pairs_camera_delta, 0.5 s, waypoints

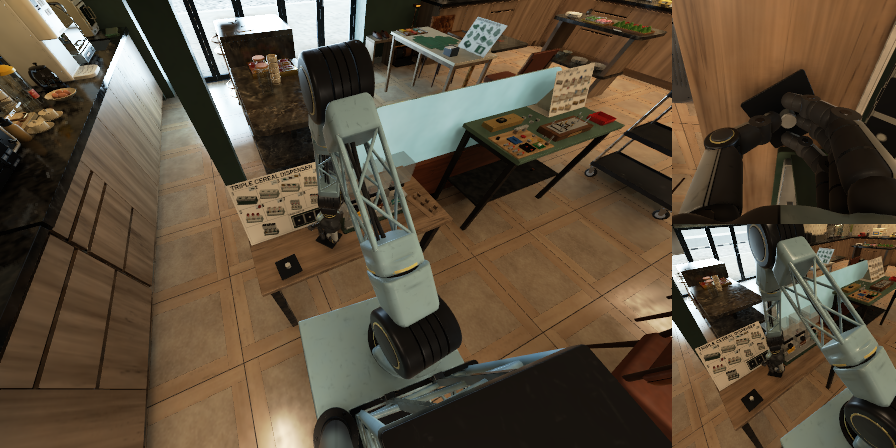R -31 55 1073, -3 56 83, -47 -74 48, 18, tips 0 -15 174, 30 5 174, 0 26 179, -30 8 174. Base. Camera 938, 0 -59 -80

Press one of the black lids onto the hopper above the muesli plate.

position x=+0 y=-9 z=-14 grip=-15 thumb thumb_x=+0 thumb_y=+4 thumb_z=-1 index index_x=+0 index_y=+4 index_z=+2 middle middle_x=+0 middle_y=-13 middle_z=-4 ring ring_x=+0 ring_y=+4 ring_z=+2 | base forward=+0 left=+0 turn_left=+0.0
